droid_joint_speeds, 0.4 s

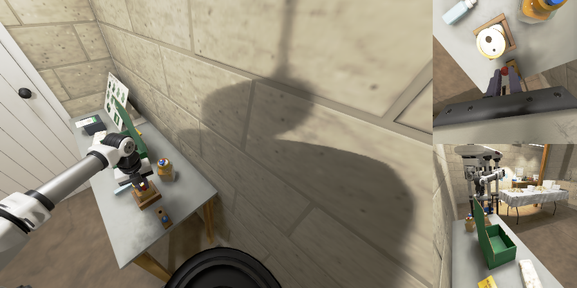R joints -101 98 96 112 85 81 135, 565 323 153, 0 0 -100, 57 -82 0, 16. Torso joints 682. Base. Camera 252 8 699, 73 7 -68, 9 -100 0

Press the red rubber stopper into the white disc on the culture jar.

[0.24, 0.00, -0.01, -0.52, -0.06, 0.08, 0.24, 0.91, 0.000, 0.000, 0.000, 0.000]
